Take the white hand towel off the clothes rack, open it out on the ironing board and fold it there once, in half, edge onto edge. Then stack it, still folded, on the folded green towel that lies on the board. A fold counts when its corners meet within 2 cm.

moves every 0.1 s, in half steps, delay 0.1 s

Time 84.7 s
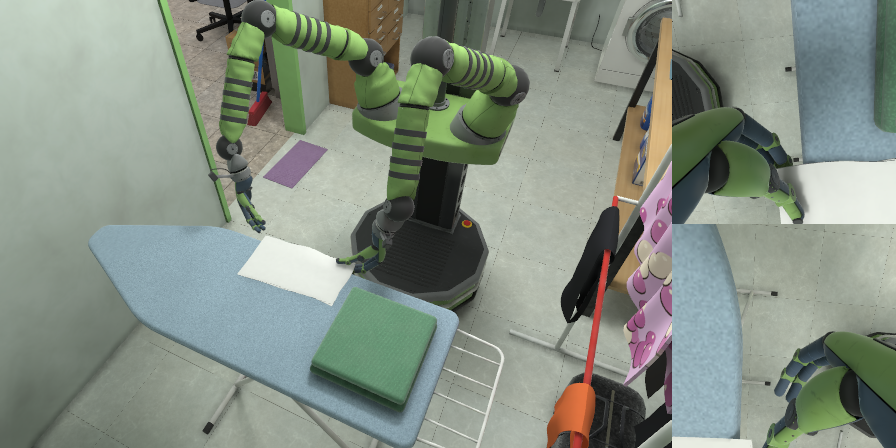C548 R428775499552547428473588538055t515506646i523576644m506576644e438655588 L492777460412547498453412499015t515474647i523445644m506444644e551655522

Lt500496500i500506500m500505500
Lt500496500i500506500m500505500
Li500506500m500505500
Li500506500m500506500
Lt500501499i499507499m500506499
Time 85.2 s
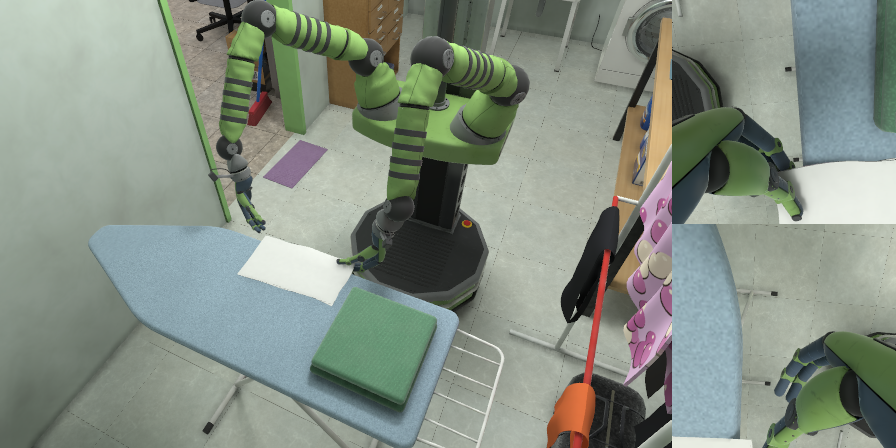C548 R428775499552547428473588538055t515506646i523576644m506576644e438655588 L492777460412547498453412499005t515471647i524452645m506450644e551655522

Lm500506499
L502498501t500499500i499504498m500502499
Lt500493500i498506497m500503498
Lt500488500i497508496m500504497
Lt501485499i497510495m499505497
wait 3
Lm500505497
hold
hold
L515498502
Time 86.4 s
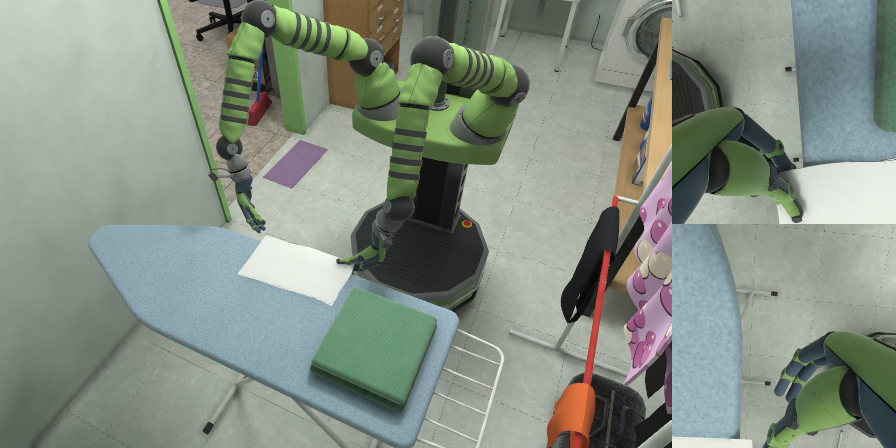C548 R428775499552547428473588538055t515506646i523576644m506576644e438655588 L492777460412547498453412499003t515473646i524456645m506454644e551655522

L528498504
L539498503
L537498504
L528498502
L516498504
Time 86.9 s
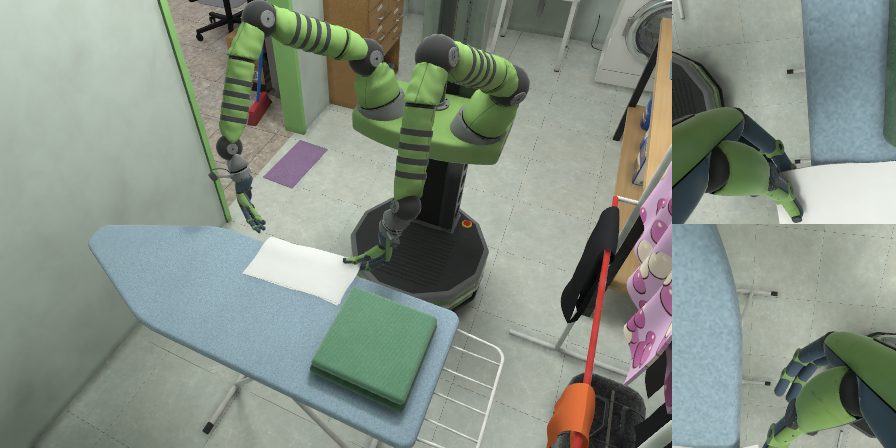C548 R428775499552547428473588538055t515506646i523576644m506576644e438655588 L497777460412547498453412499003t515473646i524456645m506454644e554653521

hold
hold
hold
R514500490
R524500476
R535502464
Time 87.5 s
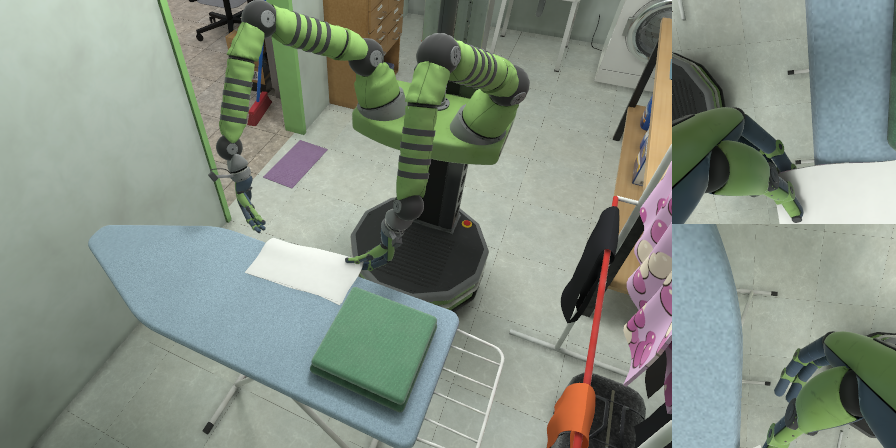C548 R428775499552547428473588538055t515506646i523576644m506576644e438655588 L498777461412547498453412499003t515473646i524456645m506454644e555653521

R540502459
R542502458
R542502458e510510470
R540502461
R537500464
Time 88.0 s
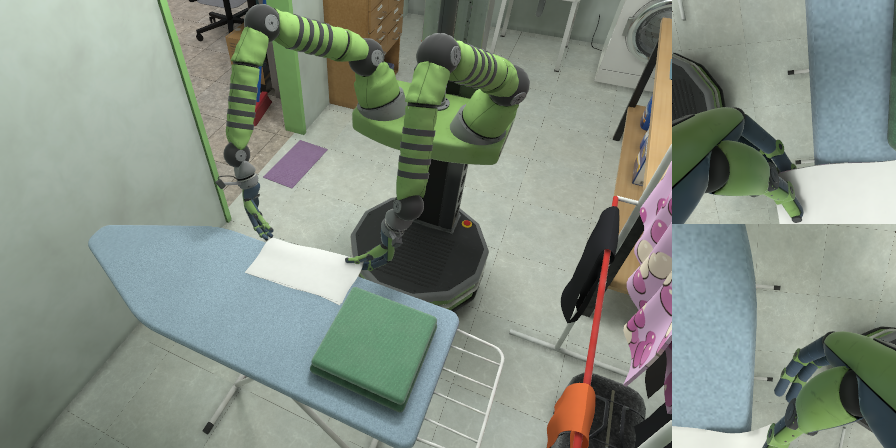C548 R434776492552547428473588538055t515506646i523576644m506576644e441656582 L498777461412547498453412499003t515473646i524456645m506454644e555653521

R532498467
R527496471
R519498482
R512498490
hold
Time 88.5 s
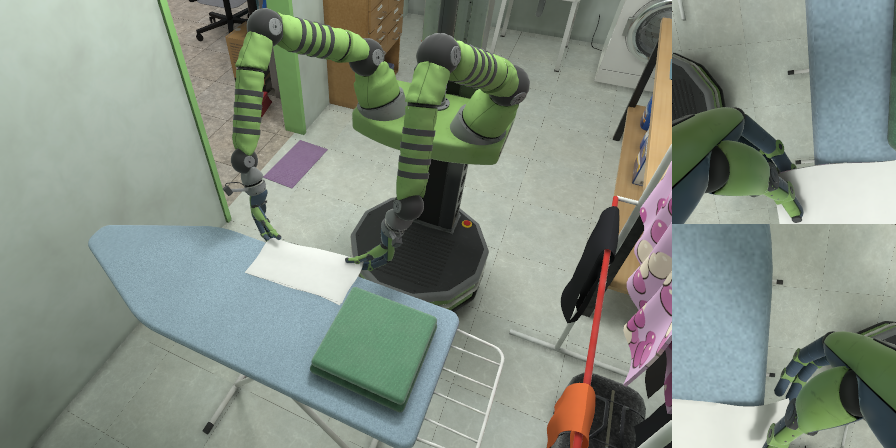C548 R441777485552547428473588538055t515506646i523576644m506576644e443657577 L498777461412547498453412499003t515473646i524456645m506454644e555653521

hold
hold
Rt500502500i500496500m500497500
Rt500504500i500494499m500495499
Rt500504500i500494499m500495499
Rt500505501i500494500m500495500
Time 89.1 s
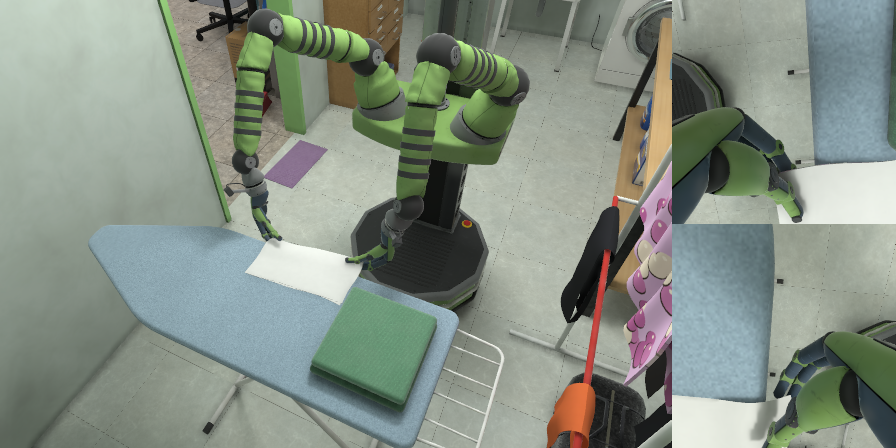C548 R442777484552547428473588538050t515508646i523572644m506573644e443657577 L498777461412547498453412499003t515473646i524456645m506454644e555653521

Rt500505500m500496500
Rt500505500i500496500m500496500
Rt500504500i500494500m500495500
Rt500505500
Rt500505500i500495500m500496500
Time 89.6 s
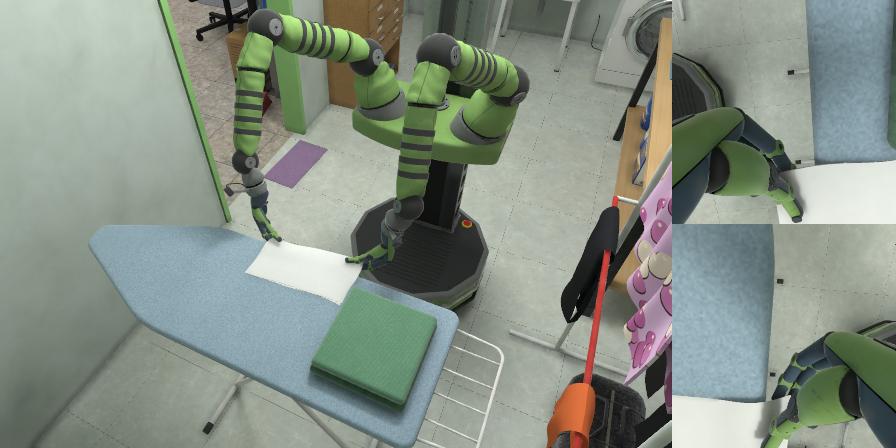C548 R442777484552547428473588538035t515516646i523565644m506566643e443657577 L498777461412547498453412499003t515473646i524456645m506454644e555653521

Rt500505500i500494500m500495500
Rt500505500
Rt500505500i500495500m500495500
Rt500505500i500494500m500495500
Rt500505500m500495500
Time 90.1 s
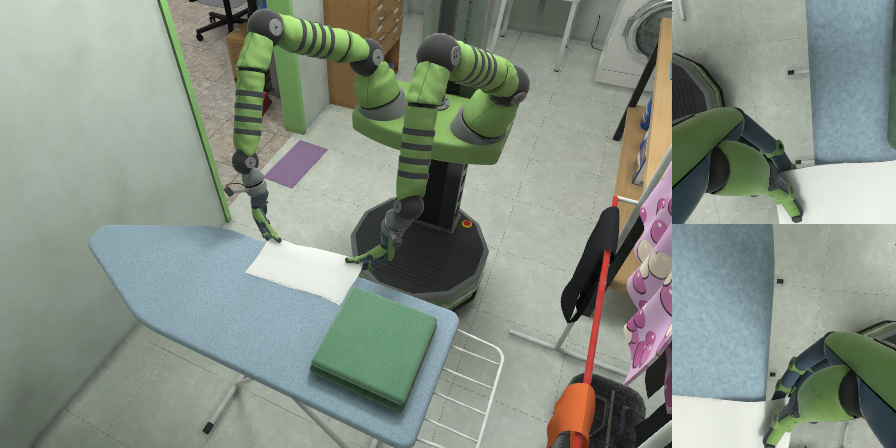C548 R442777484552547428473588538018t515524647i523556644m506558644e443657577 L498777461412547498453412499003t515473646i524456645m506454644e555653521

Rt500505500i500494500m500495500
Rt500504500i500494500m500495500
Rt500504499i500494499m500495500
Rt500504499i500494499m500495500
Rt500505500i500494500m500495500
